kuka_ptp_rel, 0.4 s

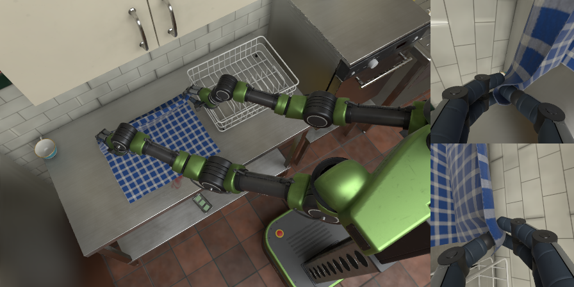R joints -39 62 29 5 -63 15, 762 323 1106, 78 47 -41, 46 2 89, 0, tips 0 -6 145, 12 2 147, -12 2 147. L joints 37 55 45 -3 -78 -16, 761 709 1107, 78 39 -49, -52 -6 -86, 0, tips 0 5 145, 12 -6 148, -12 -5 147. Torso joints 698. Camera 12 596 2360, 36 -19 -91, -51 -86 -3

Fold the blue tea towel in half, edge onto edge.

R: PTP_REL {A1 -3.13, A2 -2.45, A3 0.34, A4 0.73, A5 -8.18, A6 9.10}
L: PTP_REL {A1 2.33, A2 -6.29, A3 5.62, A4 -2.82, A5 -5.98, A6 -6.52}
